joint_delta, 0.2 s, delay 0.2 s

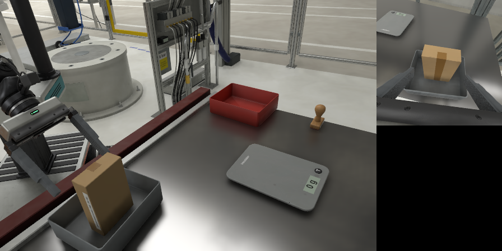R joints 19 43 60 137 -151 29 -64, 411 334 130, 44 55 -70, 78 -62 0, 128. Torso joints 180. Camera 896 529 512, -84 9 -54, 15 99 -7

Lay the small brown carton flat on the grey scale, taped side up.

R429556451431506510478500
